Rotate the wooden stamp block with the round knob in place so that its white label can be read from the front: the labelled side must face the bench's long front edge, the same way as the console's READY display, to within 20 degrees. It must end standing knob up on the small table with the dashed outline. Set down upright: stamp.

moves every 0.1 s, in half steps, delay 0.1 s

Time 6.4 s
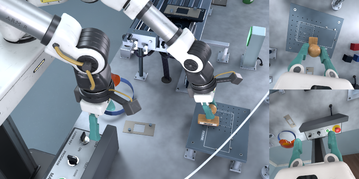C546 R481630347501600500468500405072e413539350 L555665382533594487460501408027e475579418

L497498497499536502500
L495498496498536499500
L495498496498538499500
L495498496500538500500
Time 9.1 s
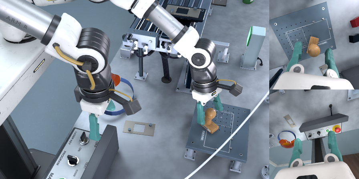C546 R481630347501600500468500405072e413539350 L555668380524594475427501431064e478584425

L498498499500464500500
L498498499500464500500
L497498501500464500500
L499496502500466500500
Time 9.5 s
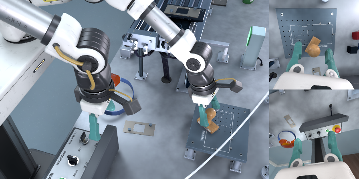C546 R481630347501600500468500405072e413539350 L555668380530594482449500414064e476582420

L499496502500466500500
L497498501501464498500
L497498501501464498500
L497498501500464500500
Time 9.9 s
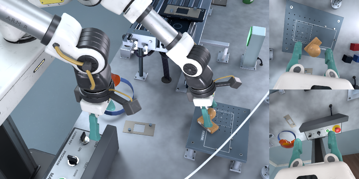C546 R481630347501600500468500405072e413539350 L555668381534594491473501404064e474581414

L497498501500466500500
L497498501502466501500
L497498501502466501500
L497498501501464498500
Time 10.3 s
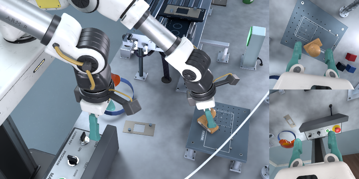C546 R481630347501600500468500405072e413539350 L555668381535594500499501400064e473582409

L497498501501464498500
L497496501500466500500
L497498503500468500500
L498498504500474500500
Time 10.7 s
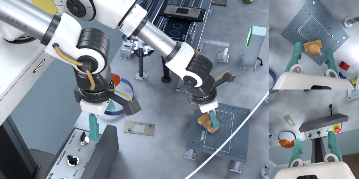C546 R481630347501600500468500405072e413539350 L555668382534594509525501403064e471585405

L497498501500482500500
hold
hold
hold
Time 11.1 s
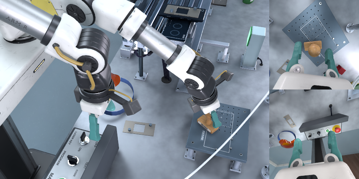C546 R481630347501600500468500405072e413539350 L555668382533594512532501405064e471586404

L499496502500500500460
L499498502500500500460
L497498501500500500460
hold
hold
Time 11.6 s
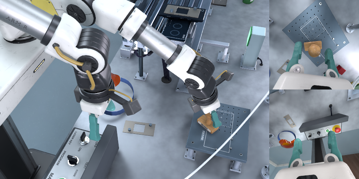C546 R481630347501600500468500405072e413539350 L555668382532594512533501405045e471586404

L497498501501500498460
L497498501501500498490
L497498501500500500490
L497498501500500500490
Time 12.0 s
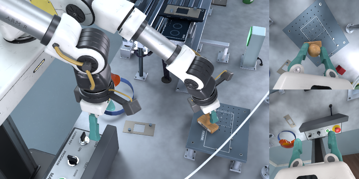C546 R481630346501600500468500405072e413539350 L555668382533594512533501405027e471586404

hold
L497496501500504500500
L499490502500508500500
L499486502500518500500
L498488504500528500500
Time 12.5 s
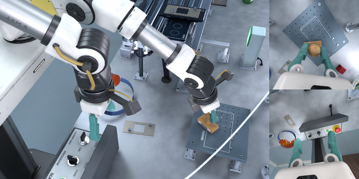C546 R481630346501600500468500405072e413539350 L555667382534594511528501404027e471584405

L500492504500536500500
L500496504500538500500
L500498504500538500500
L498498504500538500500
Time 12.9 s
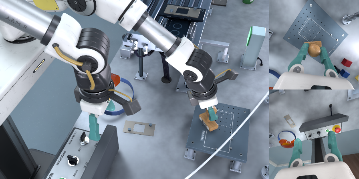C546 R481630347501600500468500405072e413539350 L556666382535594502502501400027e472581410

L498496504499538502500
L498496504497538501500
L497498505498538499500
L498498504500538500500
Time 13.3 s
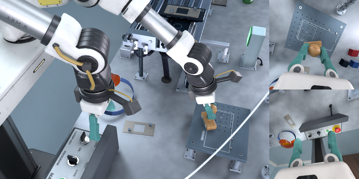C546 R481630347501600500468500405072e413539350 L556666383534594491474501404027e474579416

L498498504500538500500
L498498504500538500500
L498500504500534500500
L498504504500528500500
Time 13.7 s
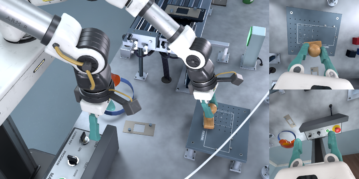C546 R481630347501600500468500405072e413539350 L556666384530594483447501415027e477581422

L497508501500518500500
L497510501
L498506499498502499500
hold
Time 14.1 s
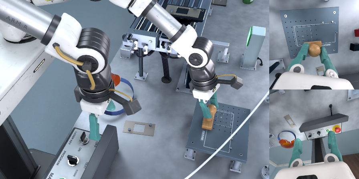C546 R481630347501600500468500405072e413539350 L556668384528594479438501421027e478582424

L496500498500500500500
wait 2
L497500501500500500540
L497500501500500500540
L497500501500498500540
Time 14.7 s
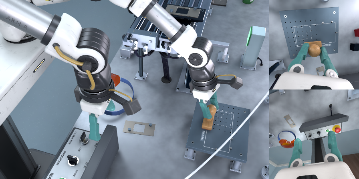C546 R481630347501600500468500405072e413539350 L556668384528594479438501422027e478582424

L498500499500498500540
L496498498500500500535
hold
L497498501
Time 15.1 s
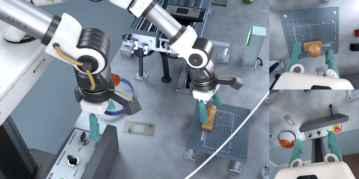C546 R481630347501600500468500405072e413539350 L556668384528594479438501421067e477582424

hold
L495486502e500496509
L489462506
L481436513
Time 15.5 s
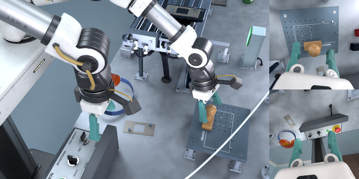C546 R481630347501600500468500405072e413539350 L555666384528594479438501421072e477580426

L476414518
L478406519
L482412516
L487438509
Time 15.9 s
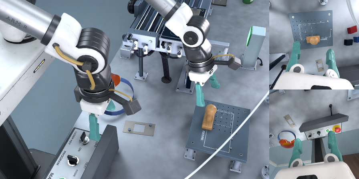C546 R481630347501600500468500405072e413539350 L551649387529593479438501421072e471566430

L494472504
L497492501
hold
hold
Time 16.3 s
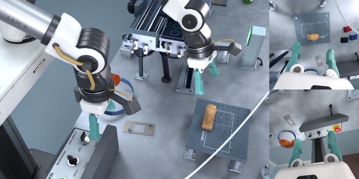C546 R481630347501600500468500405072e413539350 L551643388528594479438501421072e470564430

hold
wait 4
L496498500
hold
hold
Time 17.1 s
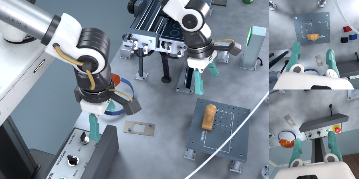C546 R481630347501600500468500405072e413539350 L550643388528594479438501421072e469563430

hold
hold
hold
hold
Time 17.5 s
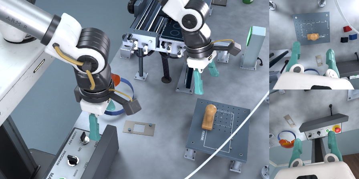C546 R481630347501600500468500405072e413539350 L550643388528594479438501421072e469564430

hold
hold
hold
hold
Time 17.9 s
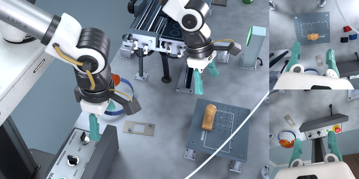C546 R481630347501600500468500405072e413539350 L550643388528594479438501421072e469564430

done
